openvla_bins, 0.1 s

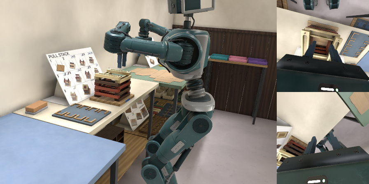R 29 -263 1698, -7 95 31, 86 -10 50, 45. L -95 -154 1387, -7 95 30, -39 25 -88, 45. Base. Camera 493, 6 -95 -30

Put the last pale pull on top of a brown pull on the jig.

128 128 128 128 128 128 104 130 131 109 128 128 128 104 128 128 128
